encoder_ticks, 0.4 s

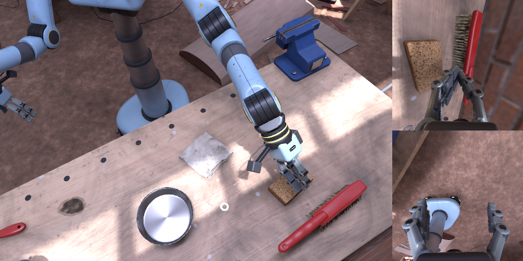R joints 29 0 87 0 -114 0, 515 -241 839, 0 0 -100, 0 -100 0, 104. L joints 48 43 44 7 -58 121, 591 780 961, 40 58 -71, 40 58 71, 0. Torso joints 454. Camera 880 651 1626, -49 -22 -85, -28 96 -9
2382,2048,3039,2048,745,2048,104,2596,2540,2553,2130,1389,3421,0,454

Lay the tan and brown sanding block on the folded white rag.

2386,2048,3047,2047,735,2048,104,2598,2545,2566,2135,1376,3420,0,440
